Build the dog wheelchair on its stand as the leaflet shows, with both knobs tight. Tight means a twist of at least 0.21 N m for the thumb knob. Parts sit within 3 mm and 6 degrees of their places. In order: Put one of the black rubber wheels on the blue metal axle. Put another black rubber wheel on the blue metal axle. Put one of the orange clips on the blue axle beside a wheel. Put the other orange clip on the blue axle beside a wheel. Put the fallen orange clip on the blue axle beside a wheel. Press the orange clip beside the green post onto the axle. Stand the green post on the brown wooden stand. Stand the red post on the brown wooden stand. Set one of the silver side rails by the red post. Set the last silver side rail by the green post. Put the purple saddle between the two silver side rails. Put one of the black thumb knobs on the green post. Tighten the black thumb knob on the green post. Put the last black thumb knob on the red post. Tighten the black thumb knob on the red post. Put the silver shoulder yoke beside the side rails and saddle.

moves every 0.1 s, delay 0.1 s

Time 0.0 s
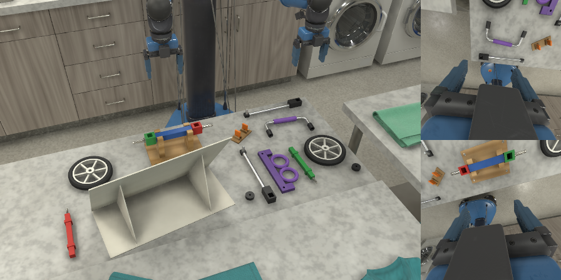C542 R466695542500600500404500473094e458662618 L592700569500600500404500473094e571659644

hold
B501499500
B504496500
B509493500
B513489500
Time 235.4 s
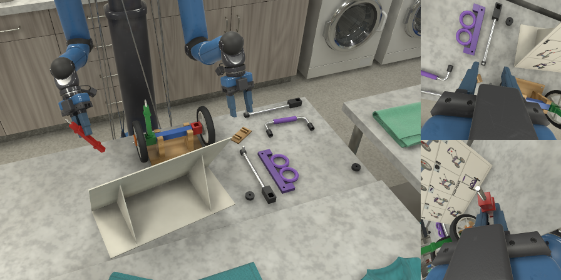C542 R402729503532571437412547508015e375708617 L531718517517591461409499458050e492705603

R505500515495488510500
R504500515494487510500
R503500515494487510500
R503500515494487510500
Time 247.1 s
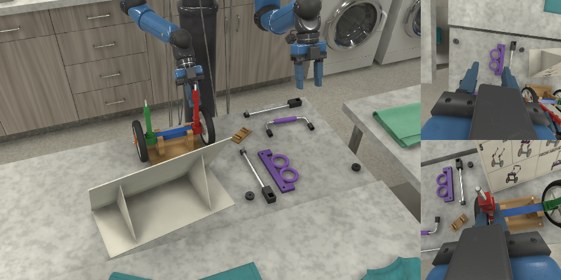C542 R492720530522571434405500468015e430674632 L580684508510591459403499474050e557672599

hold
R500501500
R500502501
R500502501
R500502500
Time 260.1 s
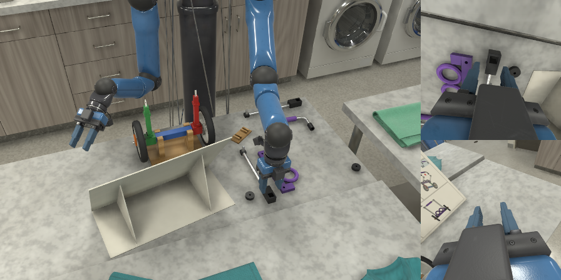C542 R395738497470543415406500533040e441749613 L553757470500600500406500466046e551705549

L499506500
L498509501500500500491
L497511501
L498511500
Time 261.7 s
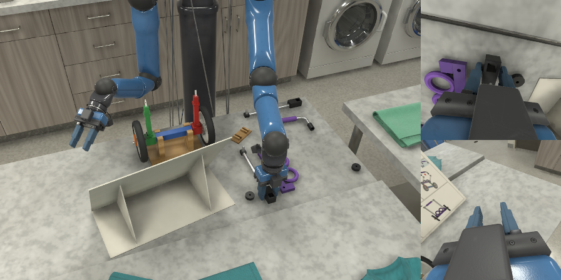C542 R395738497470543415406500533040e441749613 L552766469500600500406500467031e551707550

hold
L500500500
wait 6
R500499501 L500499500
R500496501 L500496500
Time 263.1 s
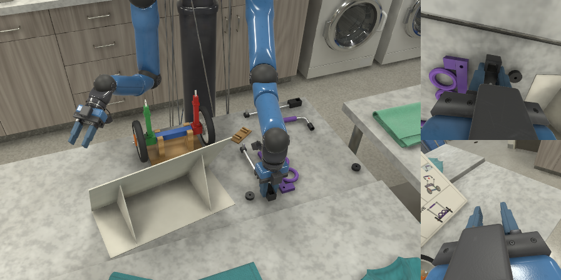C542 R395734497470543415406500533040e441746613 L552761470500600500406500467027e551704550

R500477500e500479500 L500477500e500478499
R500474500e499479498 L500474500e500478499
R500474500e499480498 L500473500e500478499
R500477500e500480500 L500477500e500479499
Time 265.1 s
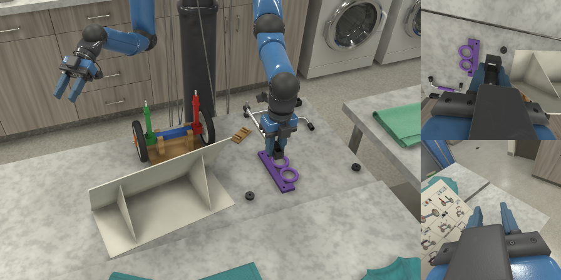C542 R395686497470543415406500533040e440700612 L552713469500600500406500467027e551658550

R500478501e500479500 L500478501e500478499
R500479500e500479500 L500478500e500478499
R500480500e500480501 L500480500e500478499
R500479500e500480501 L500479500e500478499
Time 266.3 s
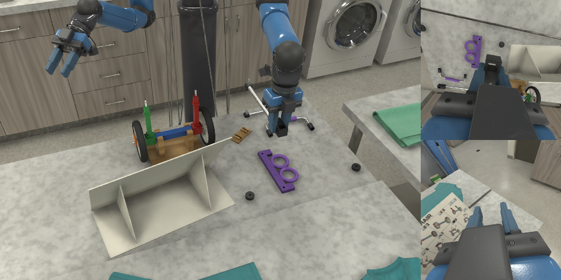C542 R395665497470543415406500533040e441676613 L552692470500600499406500467027e551634550

hold
hold
L500499501501501500500
L499499502501502500500
L498499504500504500500
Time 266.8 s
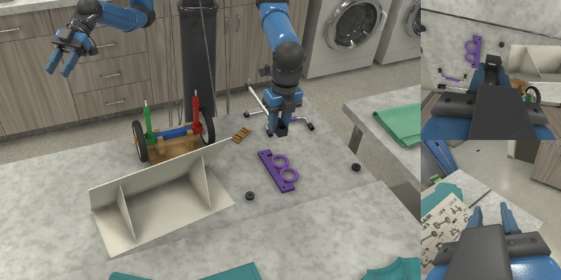C542 R395665497470543415406500533040e441676613 L552692470500600500405500467027e551633550

L497500507499508500500
L497500508499512499500
L497500511500515499500
L496500513500516500500
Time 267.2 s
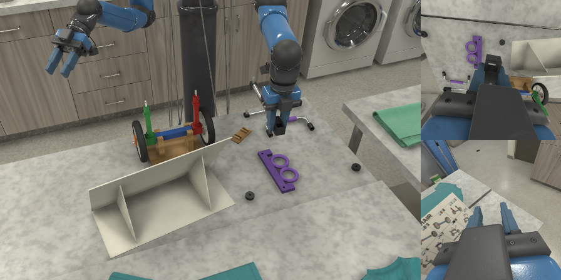C542 R395665497470543415406500533040e441676613 L551693472500600499402500479027e550638553

L496501514500517500500
L496501513500517500500
L496501513500517499500
L495501513500517499500
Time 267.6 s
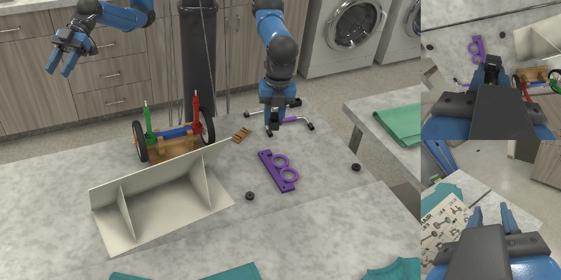C542 R395665497470543415406500533040e441676613 L549693478500600498400500505027e549645558

L495501513500517500500
L494501513500517500500
L494502513500517499500
L494502513499518499500
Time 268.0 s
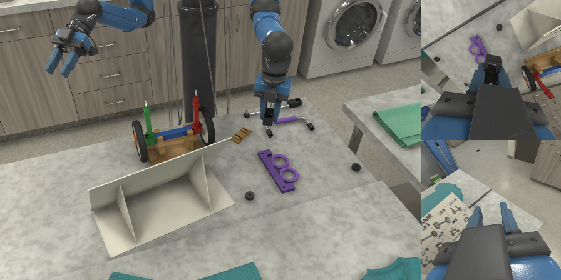C542 R395665497470543415406500533040e441676613 L547694484501600498405501532027e548650564

L493502513500518499500
L493501513500517499500
L493500512500517499500
L493500512500517499500
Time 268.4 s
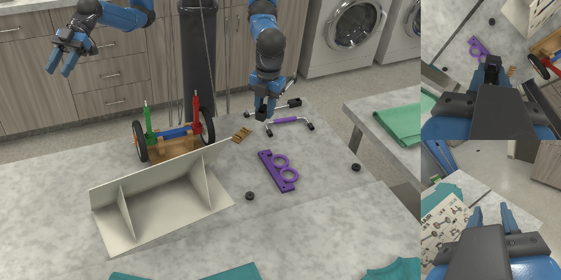C542 R395665497470543415406500533040e441676613 L544695489501600496417503556027e547655569

L493500512500517499500
L492501511500517499500
L491502511500517499500
L490502512500517499500
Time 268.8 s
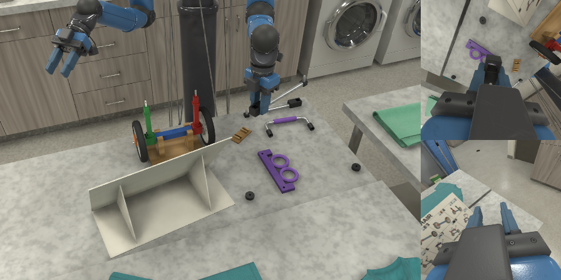C542 R395665497470543415406500533040e441676613 L541695494502600495435505576027e546659574

L490501511500517499500
L490501511500517499500
L490501511500517499500
L489501511500517499500
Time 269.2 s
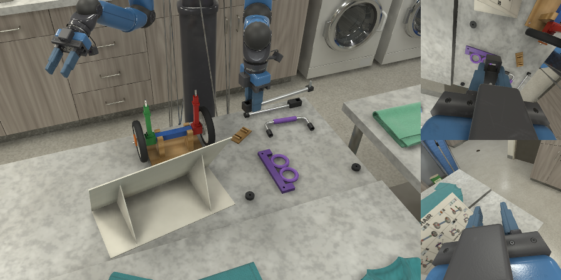C542 R395665497470543415406500533040e441676613 L537696499502600495458506591027e544662578

L488501511500517499500
L488501511500517498500
L487501511500518498500
L487501511500518499500
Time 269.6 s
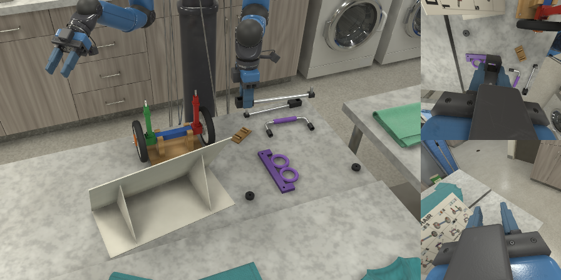C542 R395665497470543415406500533040e441676613 L531697504502600494484507598027e542664582

L486501511500517499500
L486501511500517499500
L486501510500517498500
L485501510499517498500
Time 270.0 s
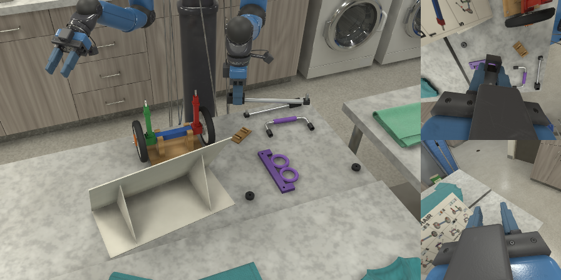C542 R395665497470543415406500533040e441676613 L525697509502600493511507599027e540666586

L484500510499517498500
L484501510500517498500
L484500510500517499500
L484499509500517499500
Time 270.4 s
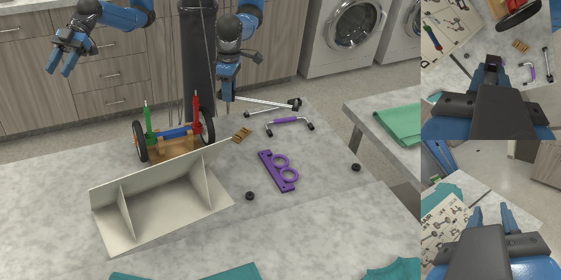C542 R395665497470543415406500533040e441676613 L518698513503600491538507592027e538668590

L483500509500518498500
L483500510500517498500
L483500510500517498500
L482500510500517498500
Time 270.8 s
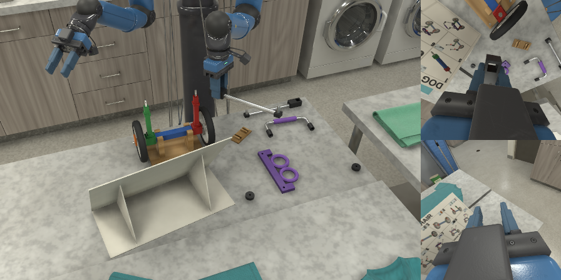C542 R395665497470543415406500533040e441676613 L511698518503599490561506579027e536668593

L482500509500517498500
L482500509500517498500
L482500509500517498500
L483500509500517498500
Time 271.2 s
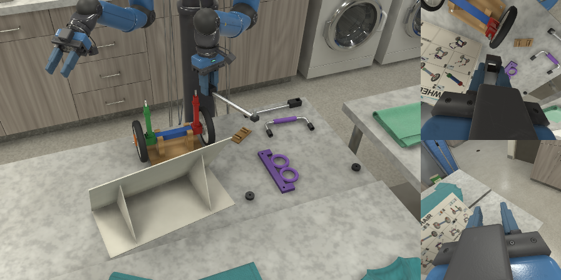C542 R395665497470543415406500533040e441676613 L503698522504599490580503560027e534669595

L484500508500516499500
L486500507500514499500
L489501506500510499500
L493502504500506499500
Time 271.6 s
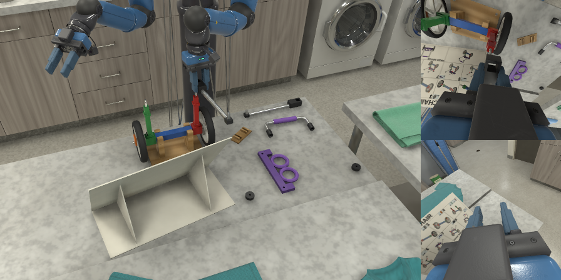C542 R395665497470543415406500533040e441676613 L496698525504599489592501539027e531669596

L497501502
L499500500500501500500
L500500500
hold
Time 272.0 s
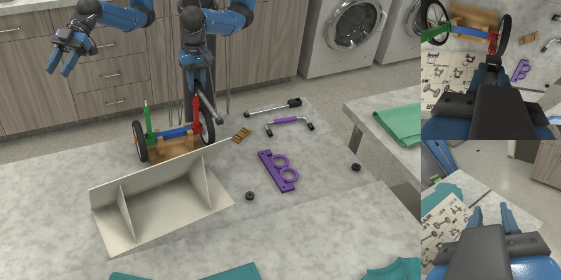C542 R395665497470543415406500533040e441676613 L494699526504599489594500533027e531669597

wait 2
L500500500
hold
L500502499501500500500
L500504499502500501500
L500505500502500501500
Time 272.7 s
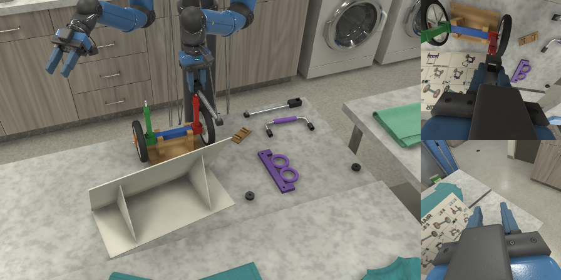C542 R395665497470543415406500533040e441676613 L494700526504599489594500533027e531669596

L501505500502500501500
L501505500502500501500
L500504500502500500500
L500504501502500500500
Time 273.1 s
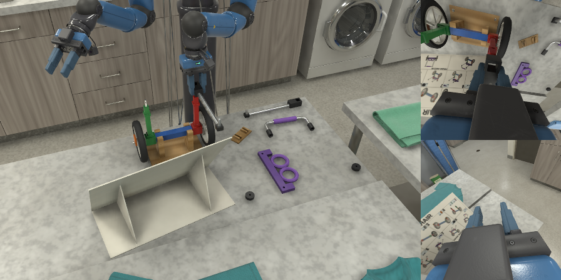C542 R395665497470543415406500533040e441676613 L494702526502600493594500533027e531669596

L500505501502500501500
L500506500502500501500
L500506500502500501500
L500505500502500501500
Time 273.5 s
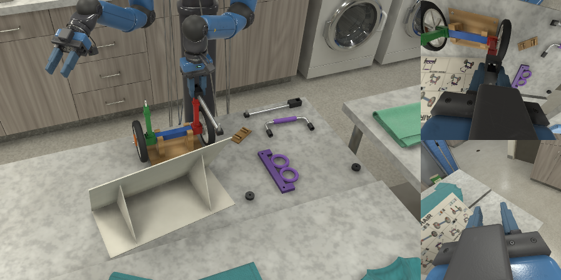C542 R395665497470543415406500533040e441676613 L494705526501600497594500533027e531668595

L500504500502500500500
L500503500501500500500
hold
L501500500
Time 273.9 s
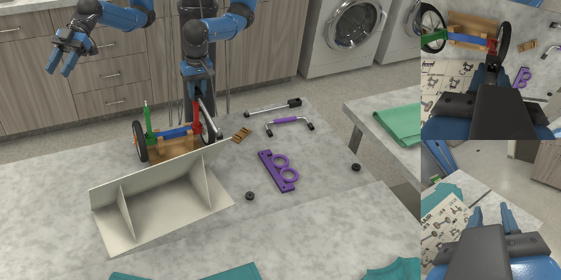C542 R395665497470543415406500533040e441676613 L494707526501600500594500533027e531668594

L501500500500500500500
hold
hold
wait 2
L500500500501500500500
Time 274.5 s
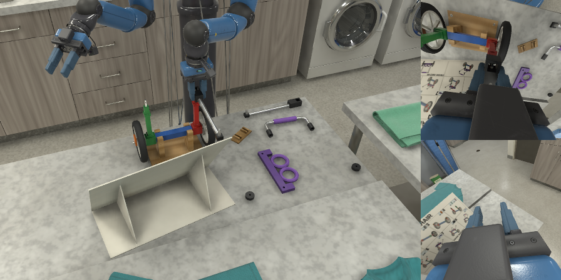C542 R395665497470543415406500533040e441676613 L494707526500600500594500533027e531668594

hold
L499501499500499500500
hold
L500501500
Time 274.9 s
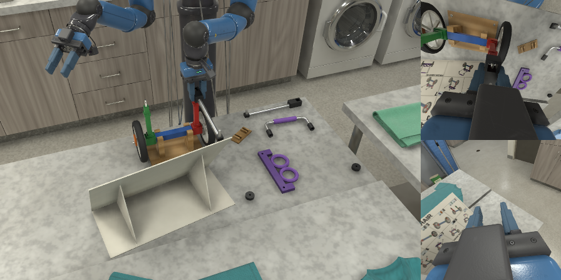C542 R395665497470543415406500533040e441676613 L494708526500600501594499534027e531668593

L500501501
L500502501
L500502500
hold
